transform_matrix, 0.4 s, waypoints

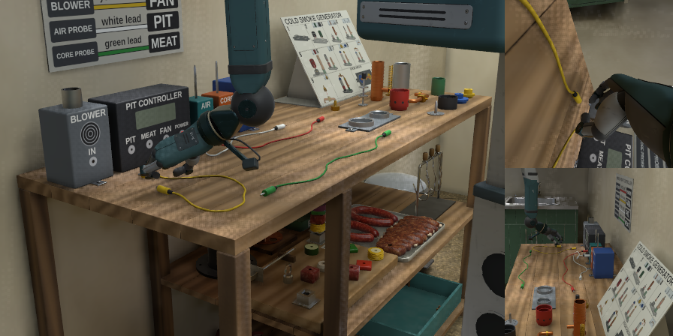R 492 330 828, 72 -7 -69, 13 99 4, 14, tips 17 26 106, 17 67 107, 6 43 74. Base. Camera -511 832 1192, 78 -55 -30, -58 -81 -2
matrix: -0.681 0.134 0.719 0.492 0.121 0.990 -0.069 0.330 -0.722 0.040 -0.691 0.828; gripper: 0.014; thumb: 0.017 0.026 0.106; index: 0.017 0.067 0.107; middle: 0.006 0.043 0.074
base: 0.000 0.000 0.000

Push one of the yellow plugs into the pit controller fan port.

matrix: -0.663 0.089 0.743 0.478 0.089 0.995 -0.040 0.342 -0.743 0.040 -0.668 0.802
